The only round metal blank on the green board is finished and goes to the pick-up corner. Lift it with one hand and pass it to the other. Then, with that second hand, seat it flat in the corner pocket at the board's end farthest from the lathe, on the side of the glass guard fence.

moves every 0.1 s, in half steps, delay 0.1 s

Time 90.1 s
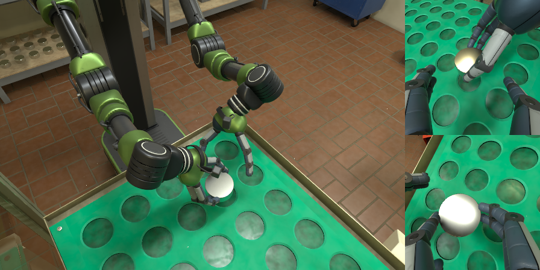C551 R512659332550586487457512410068t500434646i512519647m488519647e432631396 L520654353487570430405512530126t500570646i512426647m488426646e510643461

R396502485498544503500 L527484594500466500500
R393504483500544504500 L523490582500468500500
R394504481500544504500 L518492565499472502500
R394504481500546504500 L515494547499480502500
R394504481500546504500 L510496531500486500500
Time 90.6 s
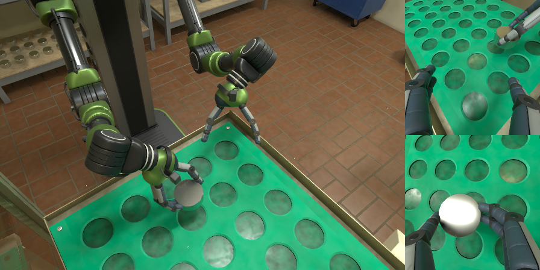C551 R490660328541587472432509428068t500434646i512519647m488519647e420649402 L526650371503570428401513508126t500575645i512426647m488426646e508658473

R394504481499546506500 L505496516
R394504481499544506500
R394504481497544505500
R394504481497546505500
R395504482497546505500 L500498504
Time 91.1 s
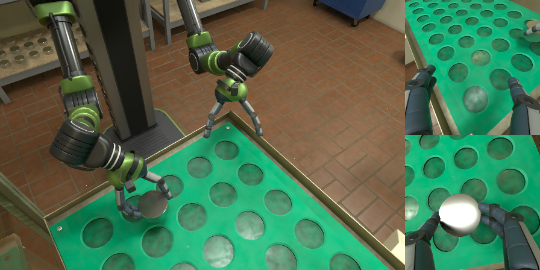C551 R467662323526588460411505454068t500434646i512519647m488519647e410659406 L527650375507570429401513502126t500575645i512426647m488426646e508661475

R394504481500546504500t500534502
R394504481500544504500
R398510481500540504500
R407518482498532503500
R425524487498520503500
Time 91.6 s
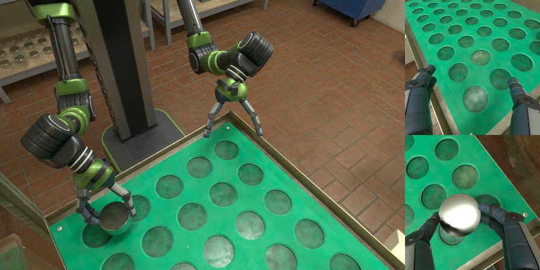C551 R444664317508588453401502486067t500434646i512519647m488519647e403664410 L527650375507570429401513502126t500575645i512426647m488426646e508661475

R443524491
R465518496499504502500
hold
hold
hold
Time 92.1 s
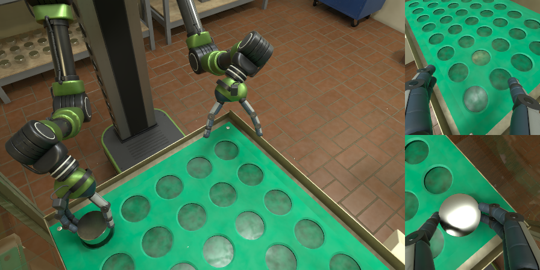C551 R432669315502588452400500495067t500434646i512519647m488519647e398667412 L527650375507570429401513502126t500575645i512426647m488426646e508661475

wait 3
R503494502
hold
R503496502
R501496503 L501498503
hold
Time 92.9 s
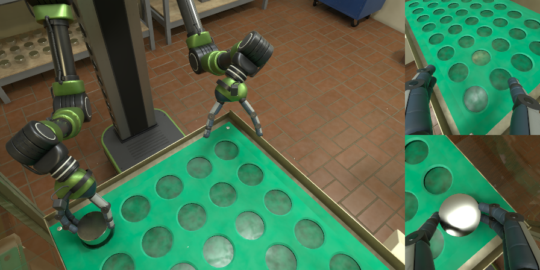C551 R432669314502588452400500495067t500434646i512519647m488519647e398667412 L527650375507570429401513502126t500575645i512426647m488426646e508661475

hold
R501502503
R501510503500500500500
R500516504
R500514504
R500512504500500500500
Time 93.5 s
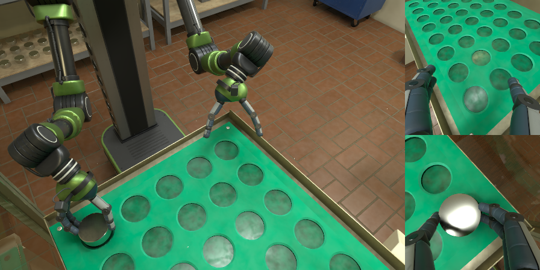C551 R432672314502588453400499495067t500434646i512519647m488519647e398667412 L527650375507570429401513502126t500575645i512426647m488426646e508661475

R500510504
R500510504
R501508503500500500500
hold
R501498503
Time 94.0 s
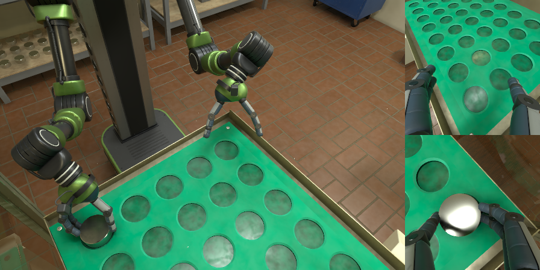C551 R432675314501588453400499495067t500434646i512519647m488519647e398668413 L527650375507570429401513502126t500575645i512426647m488426646e508661475

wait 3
R501496503500500500500t500525503i500480492m500480492
Rt500508502i500493498m500493498
R501494503t500499500i500501500m500501500
R500492504t500498500i500502500m500502500
R501482507t500498501i500503500m500503500
R500468512t500497501i500504500m500504500
R502452522t500495500i500519499m500519499
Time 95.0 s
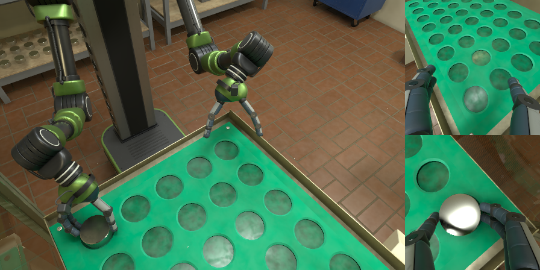C551 R432674314501588453400499495073t500431646i512521647m488521647e398668413 L527650375507570429401513502126t500575645i512426647m488426646e508660475

R504438534t500495499i500534499m500534499
R510436559i500541500m500546499
R516438581i500535500m500536499
R520450590i500520499
R521458585i500509499
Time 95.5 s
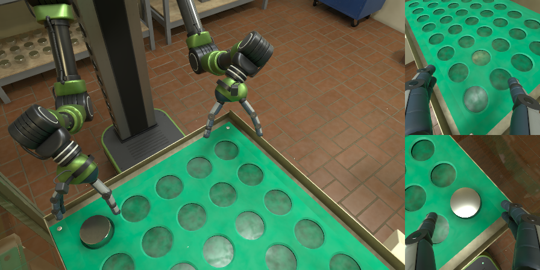C551 R434663323501588453400499495124t500425646i512565648m488567648e400668414 L527650375507570429401513502126t500575645i512426647m488426646e508660475

R516470569i500503499
R511480550
R507488529
hold
hold
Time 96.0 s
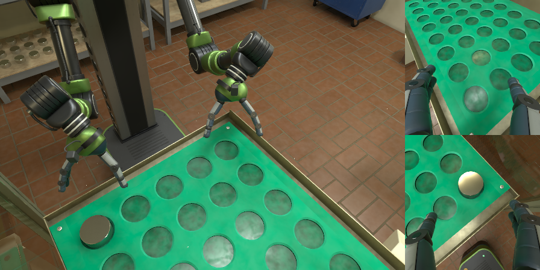C551 R437656336501588453400499495126t500425645i512574647m488574646e402671418 L527650375507570429401513502126t500575645i512426647m488426646e508660475

hold
hold
hold
hold
hold
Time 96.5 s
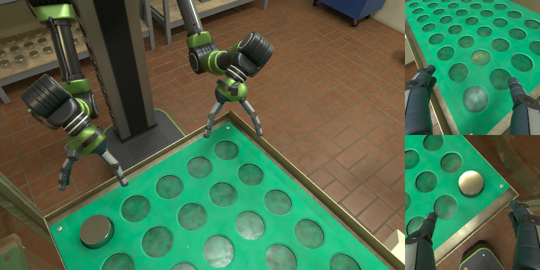C551 R437656337501588453400499495126t500425645i512574647m488574646e402671418 L527650375507570429401513502126t500575645i512426647m488426646e508660475

hold
hold
hold
hold
hold
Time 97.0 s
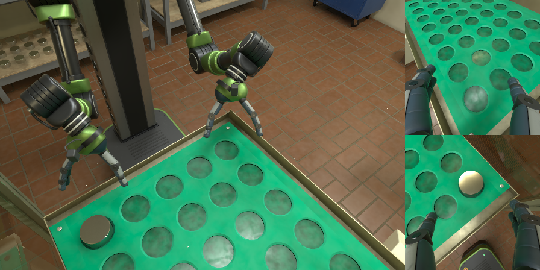C551 R437656337501588453400499495126t500425645i512574647m488574646e402671418 L527650375507570429401513502126t500575645i512426647m488426646e508660475

done
